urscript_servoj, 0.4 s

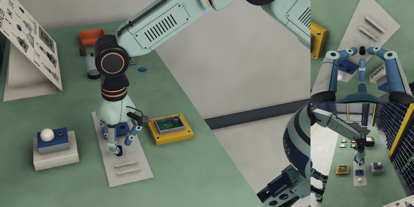R joints -5 37 76 -1 58 -8, 576 49 43, 1 0 -100, 97 23 0, 29, tips 0 -23 146, 20 11 146, -19 11 146. Torso joints 246. Base. Camera 552 716 620, -9 -82 -57, -99 12 -1
servoj([-0.0835, 0.6373, 1.3250, -0.0165, 1.0138, -0.1413])
rq_move(203)
set_thumb([0.000, -0.023, 0.146])
set_index([0.020, 0.011, 0.146])
set_middle([-0.019, 0.011, 0.146])
set_torso([0.246])
set_base([0.000, 0.000, 0.0000])

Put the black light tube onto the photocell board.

servoj([-0.0832, 0.6562, 1.3350, -0.0168, 0.9839, -0.1410])
rq_move(222)
set_thumb([0.000, -0.019, 0.146])
set_index([0.017, 0.010, 0.146])
set_middle([-0.016, 0.009, 0.146])
